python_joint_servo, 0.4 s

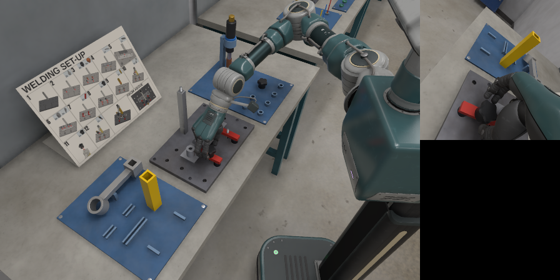R joints 70 75 -90 122 81 -40 -9, 429 -174 70, -1 0 -100, 57 82 0, 43, tips 11 17 124, 25 75 125, 5 76 126, -10 40 59, -21 40 54. Torso joints 687. Base. Camera 399 471 860, 3 -65 -76, -100 -6 1
arm.servo_j([1.223, 1.303, -1.566, 2.131, 1.410, -0.704, -0.154])
arm.gripper.move(0.043)
arm.move_thumb(0.011, 0.017, 0.124)
arm.move_index(0.025, 0.075, 0.125)
arm.move_middle(0.005, 0.076, 0.126)
arm.move_ring(-0.010, 0.040, 0.059)
arm.move_little(-0.021, 0.040, 0.054)
torso.move(0.687)
base.move(0.000, 0.000, 0.000)

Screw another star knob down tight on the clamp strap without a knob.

arm.gripper.move(0.052)
arm.move_thumb(0.015, 0.013, 0.124)
arm.move_index(0.024, 0.081, 0.125)
arm.move_middle(0.006, 0.081, 0.125)
arm.move_ring(-0.010, 0.040, 0.064)
arm.move_little(-0.021, 0.040, 0.058)
